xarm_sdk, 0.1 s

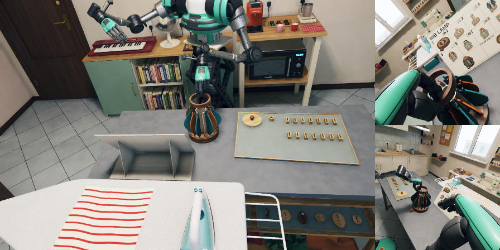R 468 -207 1267, -34 34 -88, 42 89 18, 96, tips 15 -12 123, 21 106 124, 4 106 125, -13 107 122, -28 104 102. L 423 281 1021, 13 6 -99, -83 -54 -14, 4, tips 15 -36 124, 24 -56 125, 6 -55 126, -10 -42 57, -22 -41 51. Base. Camera 1289 1050 1764, -53 -56 -63, -64 76 -13
right.set_servo_cartesian([468.2, -207.1, 1266.7, 168.2, -26.6, 160.0])
right.set_gripper_position(850)
right.move_thumb(15.0, -12.0, 123.1)
right.move_index(21.1, 105.7, 124.2)
right.move_middle(4.0, 106.2, 125.3)
right.move_ring(-12.5, 106.7, 121.6)
right.move_little(-28.1, 104.4, 102.2)
left.set_servo_cartesian([422.9, 281.1, 1021.4, -172.0, -1.0, -57.3])
left.set_gripper_position(38)
left.move_thumb(14.9, -35.9, 124.1)
left.move_index(23.8, -55.9, 125.3)
left.move_middle(6.5, -54.6, 125.6)
left.move_ring(-10.3, -41.6, 56.6)
left.move_little(-21.6, -41.0, 51.4)
base.move(0.0, 0.0, 0.0)

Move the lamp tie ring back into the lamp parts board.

right.set_servo_cartesian([468.2, -207.3, 1266.6, 168.2, -26.5, 160.0])
right.move_thumb(14.9, -11.9, 123.1)
right.move_index(21.1, 105.6, 124.2)
right.move_middle(3.9, 106.2, 125.3)
right.move_ring(-12.6, 106.7, 121.6)
left.set_servo_cartesian([422.8, 280.9, 1023.4, -172.1, -0.9, -57.2])
left.set_gripper_position(0)
left.move_thumb(16.9, -53.3, 117.7)
left.move_index(22.2, -47.9, 122.4)
left.move_middle(5.7, -46.6, 121.7)
left.move_ring(-10.4, -42.7, 56.0)
left.move_little(-21.2, -41.1, 51.2)
base.move(0.0, -0.2, 0.0)
